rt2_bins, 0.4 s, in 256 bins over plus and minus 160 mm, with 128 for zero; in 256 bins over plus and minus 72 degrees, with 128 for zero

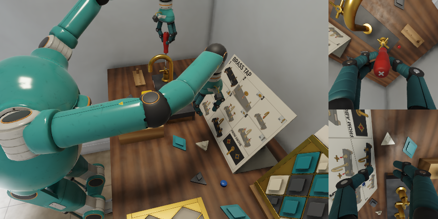R 633 -77 149, 0 0 -100, -100 -1 0, 44, tips 0 -31 146, 12 30 147, -12 30 147. L 554 310 288, -1 0 -100, -58 81 1, 18, tips 0 18 145, 12 -18 146, -12 -16 146. Base. Camera 342 -656 692, 15 74 -65, 98 -21 -2

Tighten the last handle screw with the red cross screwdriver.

0 128 128 128 128 128 128 167 128 128 128 128 128 128 128 128 128 128 128 125 128 128 128 249 128 128 128 128 128 128 128 128 128 128 128 128
